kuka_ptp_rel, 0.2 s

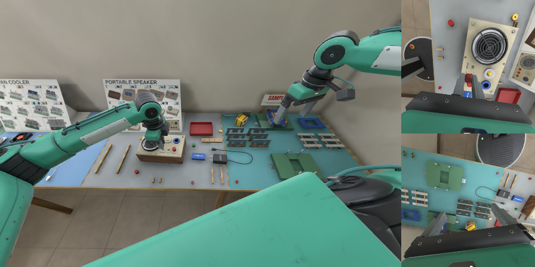R joints 24 116 -17 129 114 -82 28, 356 -457 296, 0 0 -100, 0 100 0, 110. L joints 75 20 -79 104 77 -99 146, 521 11 138, 1 1 -100, 91 -42 0, 17. Torso joints 629. Base. Head -20 49. Camera 128 -30 615, 62 -23 -75, -34 -94 0

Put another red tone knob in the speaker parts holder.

R: PTP_REL {A1 0.11, A2 0.02, A3 -0.16, A4 0.00, A5 -0.02, A6 0.04, A7 -0.07}
L: PTP_REL {A1 -0.89, A2 6.10, A3 1.03, A4 5.37, A5 0.50, A6 -0.33, A7 -0.87}
L: GRIP(7.9)
